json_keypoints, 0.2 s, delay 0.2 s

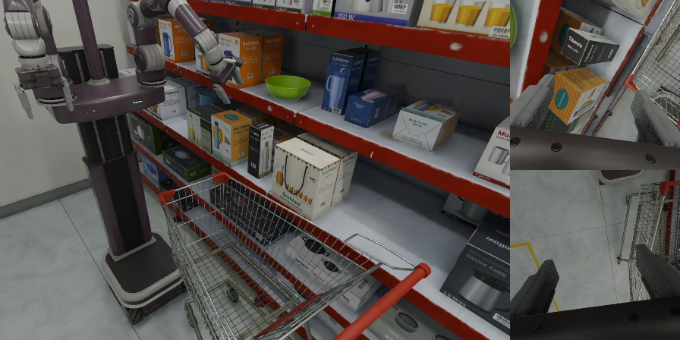R 315 -254 1346, 0 0 -100, 0 100 0, 94. L 430 342 1323, -2 53 -85, 24 -82 -52, 94. Camera 1342 -390 1696, -61 59 -53, 67 74 4
{"right": {"points": [315.4, -253.4, 1466.3, 315.2, -310.6, 1346.4, 315.2, -196.6, 1346.2]}, "left": {"points": [432.3, 279.0, 1425.2, 443.2, 295.6, 1293.9, 416.0, 388.9, 1352.5]}}

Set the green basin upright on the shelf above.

{"right": {"points": [315.3, -253.5, 1466.3, 315.2, -310.6, 1346.3, 315.2, -196.6, 1346.3]}, "left": {"points": [437.9, 240.7, 1426.0, 448.9, 255.7, 1294.6, 421.6, 349.8, 1352.1]}}
